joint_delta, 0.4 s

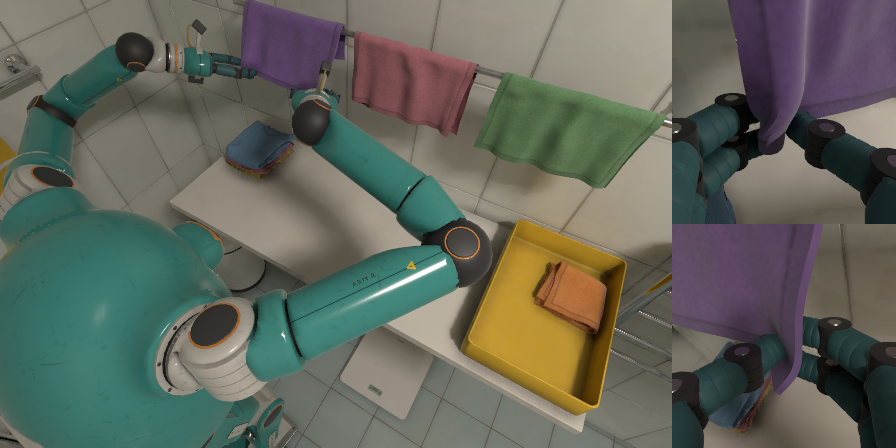R joints 98 61 -60 121 -129 54 -14, 541 6 1186, 72 57 -40, 51 -82 -26, 0, tips 0 -8 143, 12 8 144, -12 8 145. L joints 55 74 -11 125 -111 59 -45, 531 192 1186, 77 -49 -40, -43 -87 24, 0, tips 0 8 143, 12 -9 145, -12 -9 144. Torso joints 465. Base. Camera -9 -459 1667, 48 37 -79, 58 -81 -2

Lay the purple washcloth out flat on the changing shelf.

R522517506544595551526500t500509496i500493497m500493497 L502535515548562564570499t500491496i500507497m500507497 B500500500
